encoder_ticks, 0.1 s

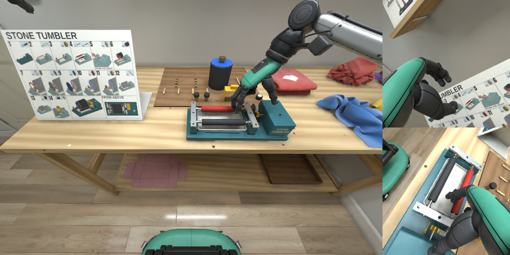R joints 107 50 -81 89 108 -91 -45, 531 -209 99, -12 -31 -94, 4 95 -31, 96, tips 15 -12 123, 24 105 125, 7 106 126, -10 41 66, -21 39 59. L joints 147 76 -95 114 64 -73 49, 574 335 353, 48 9 -87, -86 -15 -49, 38, tips 15 -20 125, 24 -73 125, 6 -73 125, -10 -40 66, -21 -39 59. Torso joints 142. Base. Head 0 34. Camera 201 0 373, 65 0 -76, 0 -100 0
3261,2620,1127,3055,3278,1009,1540,96,15,-12,123,24,105,125,7,106,126,-10,41,66,-21,39,59,3715,2908,965,3345,2775,1218,2606,38,15,-20,125,24,-73,125,6,-73,125,-10,-40,66,-21,-39,59,142,0,0,2048,2049,2439

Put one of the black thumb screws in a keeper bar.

3263,2617,1129,3055,3272,1020,1563,90,15,-4,125,24,96,126,7,98,125,-10,41,65,-22,39,59,3715,2908,965,3345,2775,1218,2606,38,15,-20,125,24,-73,125,6,-74,125,-10,-40,66,-21,-39,59,142,0,0,2048,2048,2439
